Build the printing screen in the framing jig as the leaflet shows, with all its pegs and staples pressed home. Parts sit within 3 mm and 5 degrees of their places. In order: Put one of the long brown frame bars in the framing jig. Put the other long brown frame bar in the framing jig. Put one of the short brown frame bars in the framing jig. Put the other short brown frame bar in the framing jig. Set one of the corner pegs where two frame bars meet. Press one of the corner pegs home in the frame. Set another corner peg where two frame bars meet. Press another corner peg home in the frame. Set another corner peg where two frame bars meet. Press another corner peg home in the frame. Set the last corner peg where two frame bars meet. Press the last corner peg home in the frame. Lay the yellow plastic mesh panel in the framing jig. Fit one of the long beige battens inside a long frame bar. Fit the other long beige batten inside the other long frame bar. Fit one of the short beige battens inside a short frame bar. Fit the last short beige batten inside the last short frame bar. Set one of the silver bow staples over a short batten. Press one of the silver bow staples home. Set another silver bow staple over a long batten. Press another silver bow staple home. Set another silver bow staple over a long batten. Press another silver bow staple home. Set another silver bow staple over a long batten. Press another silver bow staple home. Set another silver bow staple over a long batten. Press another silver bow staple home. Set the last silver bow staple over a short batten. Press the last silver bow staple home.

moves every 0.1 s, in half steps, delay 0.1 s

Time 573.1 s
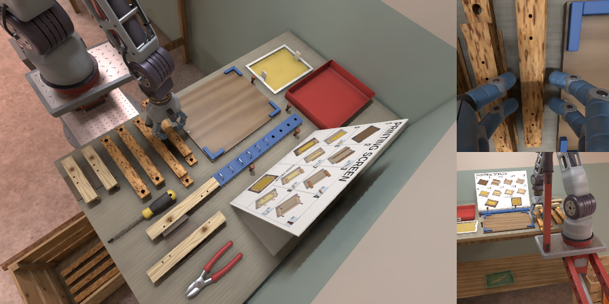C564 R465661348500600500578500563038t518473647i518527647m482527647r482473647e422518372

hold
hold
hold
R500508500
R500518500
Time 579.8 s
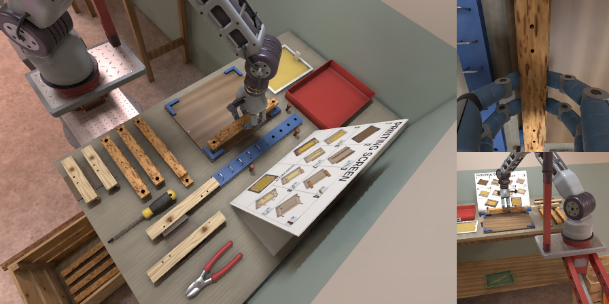C564 R529657354500600500435500576023t518481646i518520646m482520646r482481646e455539375

R501522498
R500520500
R500516500
R501514498
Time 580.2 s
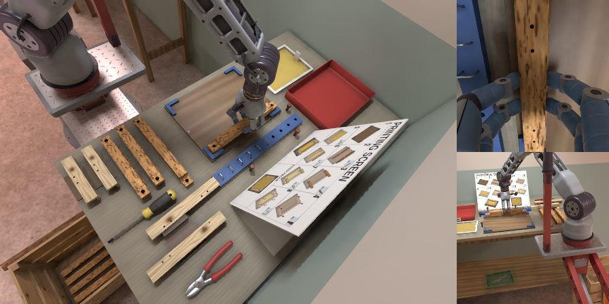C564 R529661354500600500435500576023t518481646i518520646m482520646r482481646e457541374

R501508498
hold
hold
R500502500
R500504500
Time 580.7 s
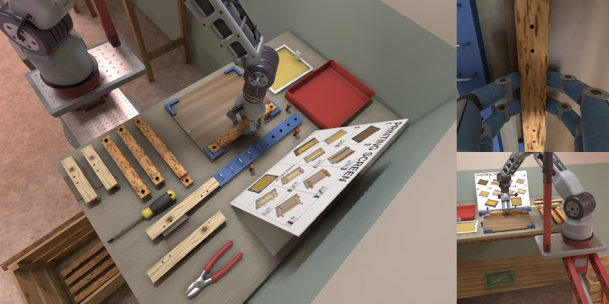C564 R529663354501600500435500576023t518481646i518520646m482520646r482481646e457541374

R500506500
R499504502
R499504502
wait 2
Rt500516494i500476491m500477491r500523491
R500502500t499500500i500499500m500499500r500501500
Rt500499500i500501500m500501500r500499500
hold
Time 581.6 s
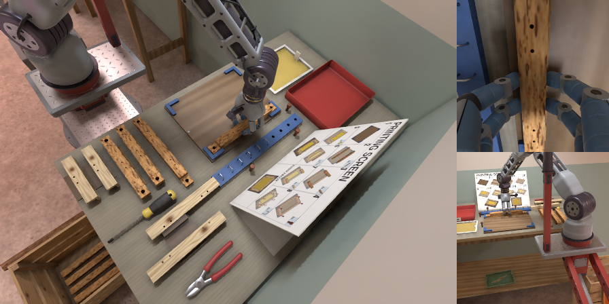C564 R529663354500600500435500576027t518479646i518522647m482522647r482479646e457542374

Rt500500499
Rt500499500i500500499m500500499r500500499
Rt500496500i500504500m500504500r500496500
Rt500494500i500506500m500506500r500494500
Rt500495500i500505500
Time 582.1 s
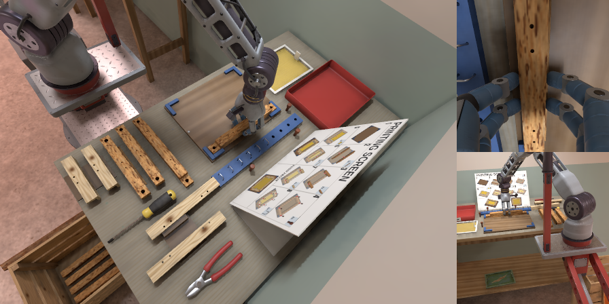C564 R529664354500600500435500576032t518476646i518524646m482524646r482476646e457542374

Ri500502500m500502500
R500496500
R499484502
R499468502
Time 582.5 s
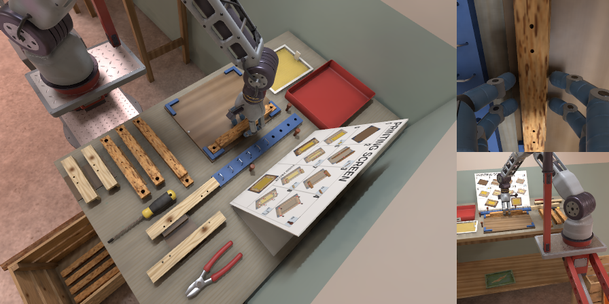C564 R529663354500600500435500576039t518472646i518528646m482528646r482472646e457541374

R498450499
R495440497502504501500
R480446492502514501500
R462460487499524502500
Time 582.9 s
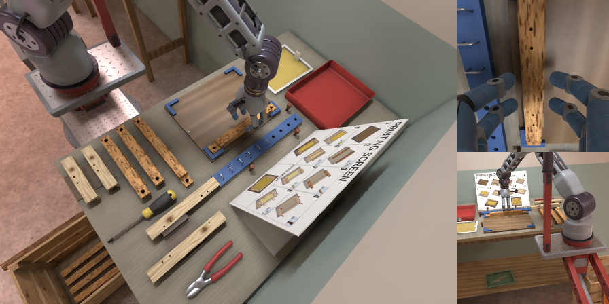C564 R528653354500600501437500577039t518472646i518528646m482528646r482472646e452536375

R450478483499530502500
R448490482500534500500
R448498479500536500500
R447498481500534500500
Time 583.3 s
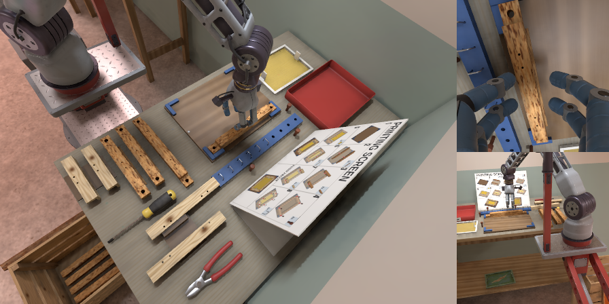C564 R518648350500600500456500590039t518472646i518528646m482528646r482472646e444530374

R448500479500534500500
R448498482500534500500
R447500481499534502500
R447498481501534503500
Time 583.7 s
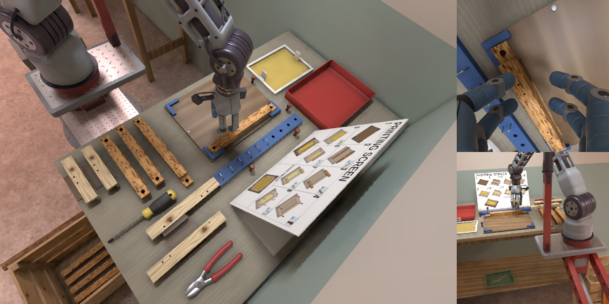C564 R507648346501600500479500598039t518472646i518528646m482528646r482472646e437525373

R448500479502536501500
R449500480500534500500
R448500482499534502500
R448500482499534502500
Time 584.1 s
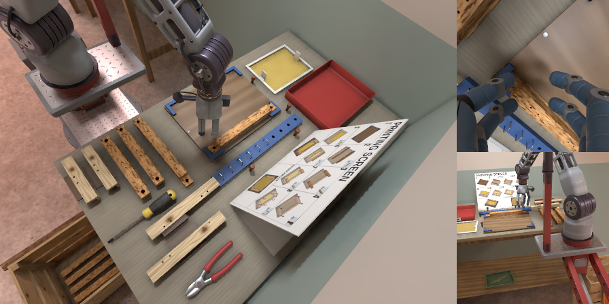C564 R496648342500600501504499600039t518472646i518528646m482528646r482472646e431522372

R448502482500534500500
R448500482500534500500
R447500481500534500500
R447498481500534500500
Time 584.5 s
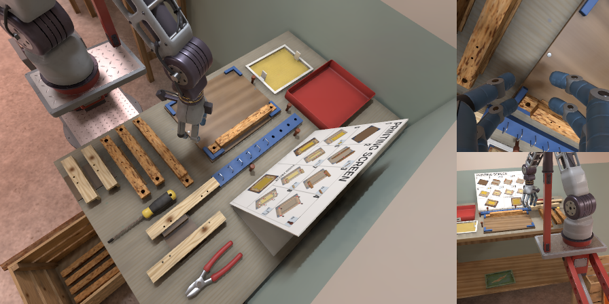C564 R485648338500600500529499596039t518472646i518528646m482528646r482472646e424519371

R447498481499534502500
R447500481499534502500
R448502482500534500500
R452506484500532500500
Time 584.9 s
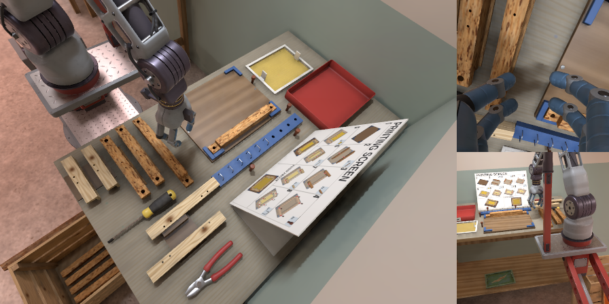C564 R473648334500600500552500585039t518472646i518528646m482528646r482472646e418516370

R459514488500528500500
R464522490501526503500
R471526491501522503500
R475530491500518500500
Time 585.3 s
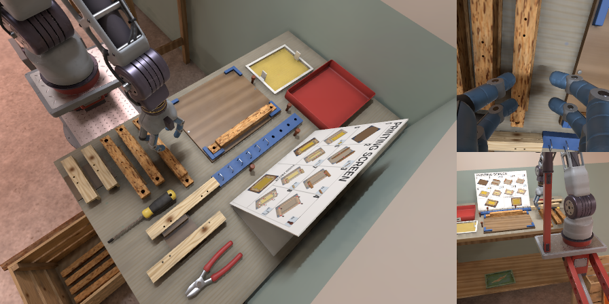C564 R465651332500600501569500573039t518472646i518528646m482528646r482472646e417516368

R480526494500514500500
R486520497500510500500
R491512500500506500500
R497504501
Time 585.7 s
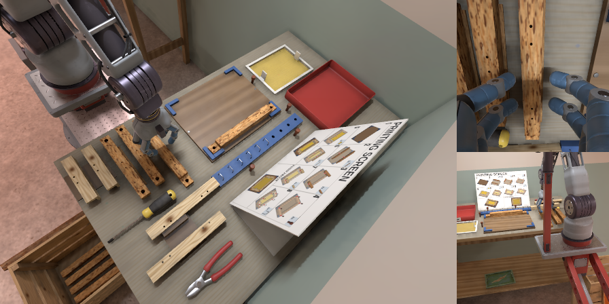C564 R461656331500600501575499566039t518472646i518528646m482528646r482472646e418518365

hold
hold
hold
R500512500
R500526500
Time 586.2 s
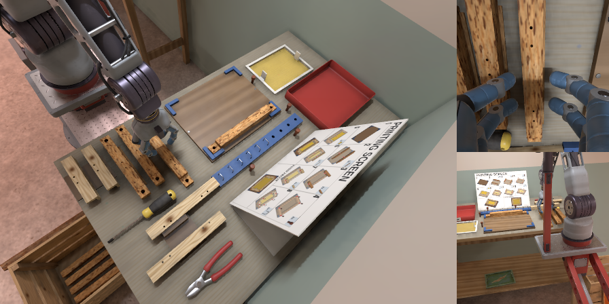C564 R461657331500600501576499566039t518472646i518528646m482528646r482472646e418518365

R502534501
R502532501
R500530500
R500524500
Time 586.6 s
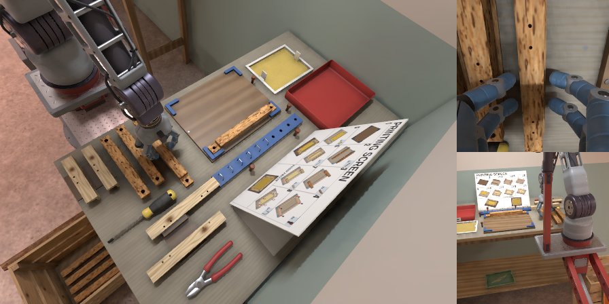C564 R461664331500600501576499566039t518472646i518528646m482528646r482472646e423521362

R500514500
hold
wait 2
Rt500502500i500497500m500497500r500502500
Rt500506500i500494500m500494500r500506500
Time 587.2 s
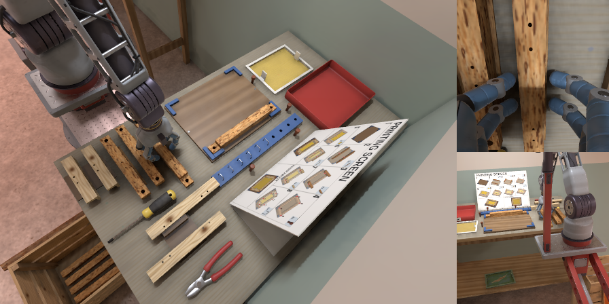C564 R461666331500600501576499566038t518473646i518527646m482527646r482473646e424522361

Rt500509500i500491500m500491500r500509500
Rt500502499i500496499m500496499r500504499
Rt500513495i500480493m500480493r500519493
Rt500525488i500464481m500464481r500535482
R500500500t500532483i500456473m500456472r500544473
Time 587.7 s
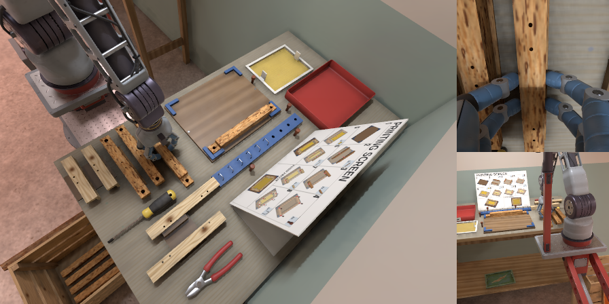C564 R461666331500600501576499566025t518479645i518520645m482520646r482479645e424522361

Ri500458473m500457473
hold
Rr500542474
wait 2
R500484500
R501466498
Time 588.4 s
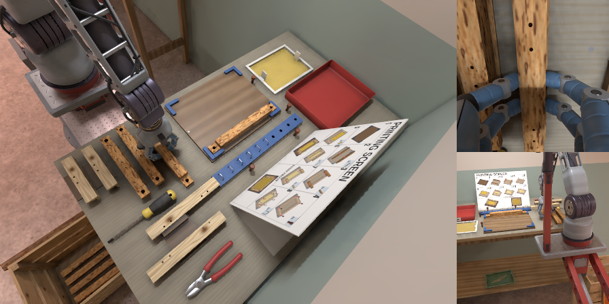C564 R461666331500600501576499566023t518480645i518519645m482519645r482480645e423521361

R501446498
R502436501500502500500
R510438516500510500500
R517452532500520500500
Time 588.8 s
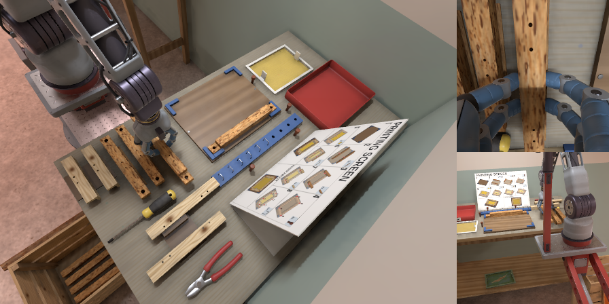C564 R462654331500600501576499565023t518480645i518519645m482519645r482480645e416516368

R524472544499530502500
R526488550500534500500
R527498552500534500500
R527498552500534500500
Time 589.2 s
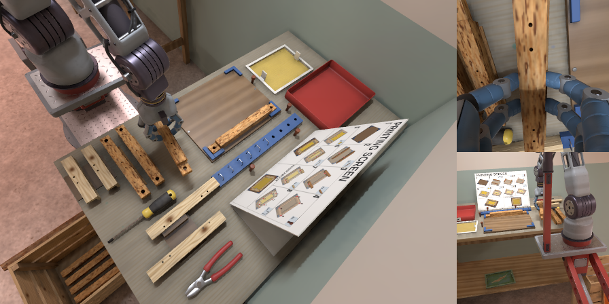C564 R466650340500600500588500547023t518480645i518519645m482519645r482480645e415514374

R527498552502534501500
R527498552503534499500
R528498551501534498500
R526498550500534500500
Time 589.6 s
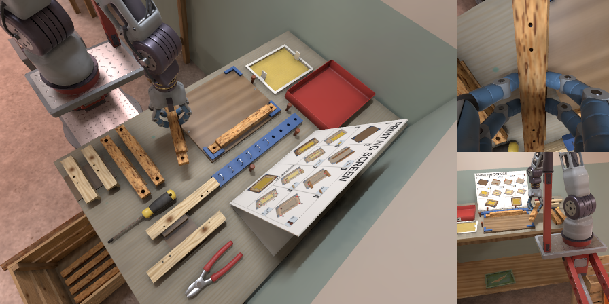C564 R472649351500600500597500523023t518480645i518519645m482519645r482480645e418514378

R526498550500536500500
R526500550500536500500
R529498549500534500500
R529498549501534498500
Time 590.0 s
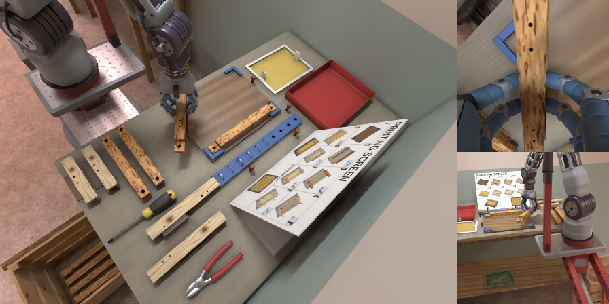C564 R478649362500600500600500498023t518480645i518519645m482519645r482480645e420515383

R529500552501534498500
R529500552502534501500
R529498552502534501500
R529496552501534498500
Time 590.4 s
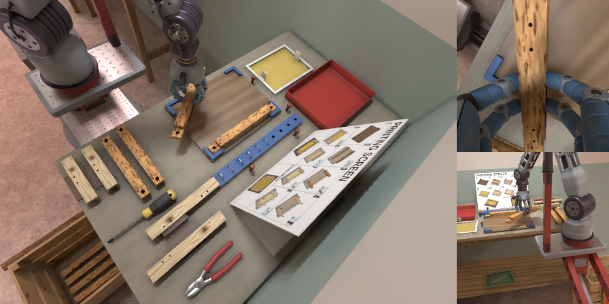C564 R484649373500600500596500473023t518480645i518519645m482519645r482480645e423516387

R528500553501534498500
R528504551500534500500
R524512544500534500500
R522520541500534500500
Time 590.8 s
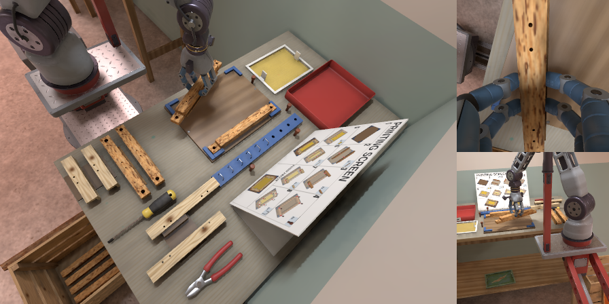C564 R490650383500600500587500450023t518480645i518519645m482519645r482480645e427517391

R520524535502532501500
R516522533503528499500
R513520527501524498500
R513518523500522500500
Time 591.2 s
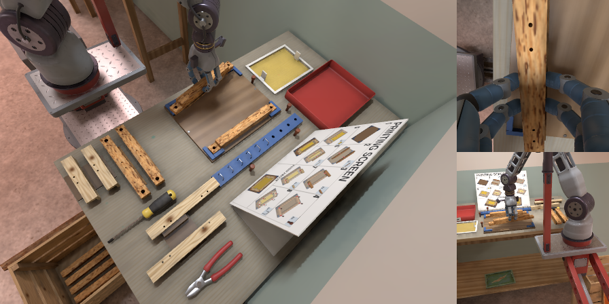C564 R494655391500600501573500432023t518480645i518519645m482519645r482480645e433520393

R511514517500518500500
R506510514500512500500
R503504508
R502502501501502498500
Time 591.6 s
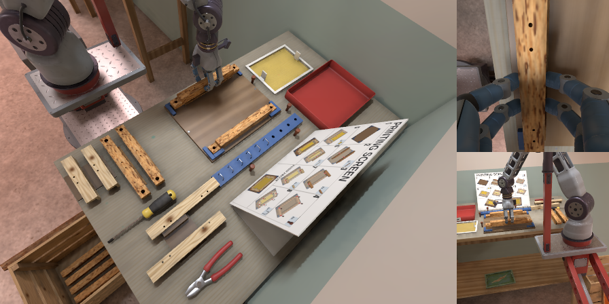C564 R495658394500600500565500424023t518480645i518519645m482519645r482480645e436522395

hold
R500498500500500500500
R500498500
hold
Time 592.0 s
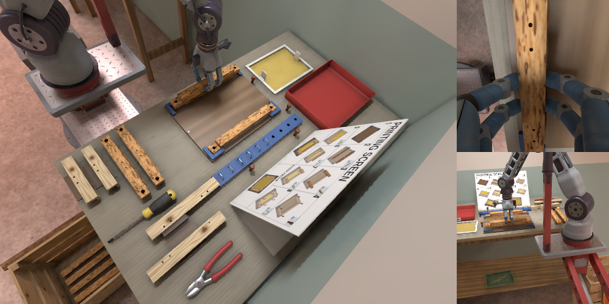C564 R496658394500600500565500424023t518480645i518519645m482519645r482480645e436522395

hold
R498506499t500530485
R498512499
R496514498
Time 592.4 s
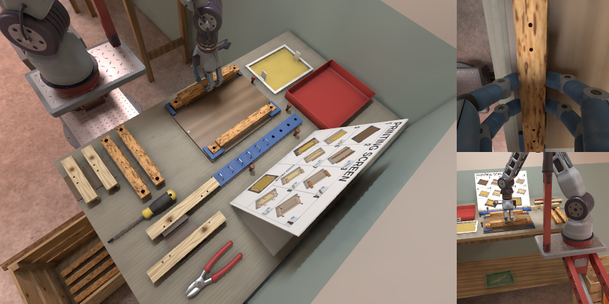C564 R495659394500600500565500424023t518480645i518519645m482519645r482480645e437522395

R496512498
R498508499
hold
hold
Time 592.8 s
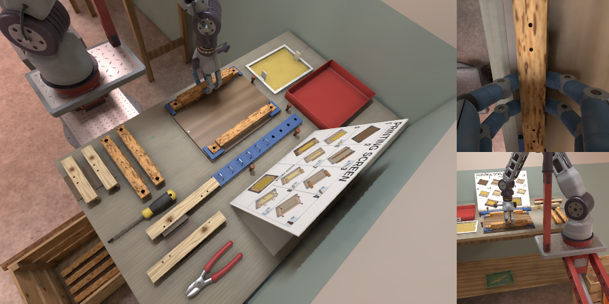C564 R495661394500600500565500424023t518480645i518519645m482519645r482480645e438523395

R501502503
R501506503
R502508501
R500508500
hold
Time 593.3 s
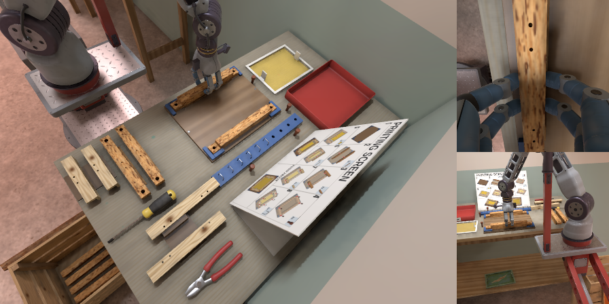C564 R495663394500600500565500424023t518480645i518519645m482519645r482480645e439524395

hold
hold
R499500502
R497502501
hold
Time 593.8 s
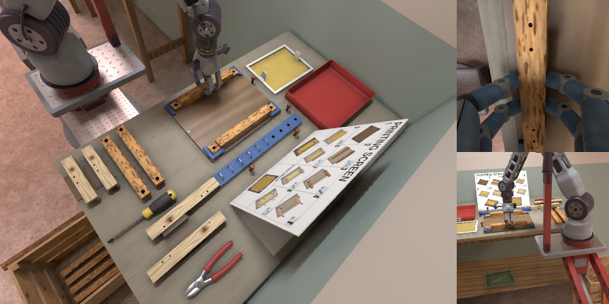C564 R495663395500600500565500424023t518480645i518519645m482519645r482480645e439524395

R498502499
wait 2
Rt500523490i500466482m500466482r500534482
Rt500508498i500487496m500487496r500513496
Rt500499500i500500501m500500501r500500501
Ri500501500m500501500r500499500
Rt500500499
